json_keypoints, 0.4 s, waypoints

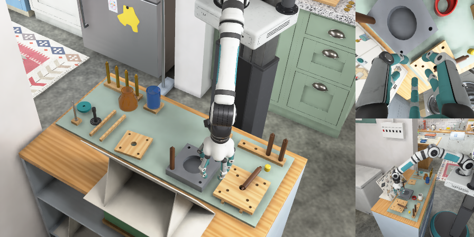R 586 426 131, 0 -1 -100, -21 98 -1, 54, tips 0 -35 145, 38 -13 149, 21 28 157, -20 28 153, -45 -15 151. Base. Camera 1360 1018 1333, -50 -50 -71, -72 69 2
{"arm": {"points": [586.5, 427.2, 250.8, 593.9, 390.3, 131.0, 578.7, 462.5, 130.6], "thumb": [0.0, -35.1, 145.1], "index": [37.7, -12.6, 148.8], "middle": [20.6, 28.1, 156.6], "ring": [-20.4, 27.9, 153.2], "little": [-44.6, -14.6, 151.5]}, "base": [0.0, 0.0, 0.000]}

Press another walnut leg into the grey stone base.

{"arm": {"points": [553.1, 462.3, 246.2, 560.1, 421.7, 126.1, 545.6, 502.9, 126.2], "thumb": [0.0, -31.4, 142.8], "index": [53.5, -17.3, 148.4], "middle": [25.8, 36.0, 156.2], "ring": [-25.6, 35.8, 151.2], "little": [-60.5, -19.4, 150.0]}, "base": [0.1, -0.1, 0.000]}
